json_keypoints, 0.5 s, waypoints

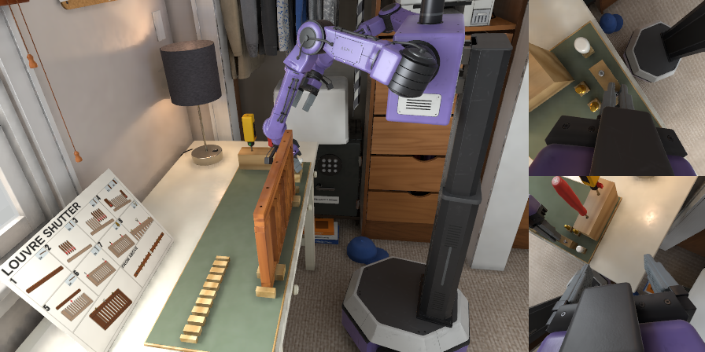R 532 -210 202, 32 50 -81, 76 -64 -10, 94. L 448 76 65, -22 -36 -91, -85 53 0, 10. Base. Camera 5 1208 746, 40 -77 -50, -91 -41 -9
{"right": {"points": [493.6, -269.8, 298.1, 488.6, -173.4, 206.9, 575.4, -246.5, 196.1]}, "left": {"points": [474.8, 119.4, 173.5, 435.9, 84.2, 64.6, 461.1, 68.5, 64.7]}, "base": [0.0, 0.0, 0.000]}

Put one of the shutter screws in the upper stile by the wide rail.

{"right": {"points": [493.7, -269.7, 298.2, 488.6, -173.2, 207.0, 575.4, -246.3, 196.1]}, "left": {"points": [486.3, 124.5, 238.3, 451.9, 84.9, 129.9, 469.2, 74.8, 130.0]}}
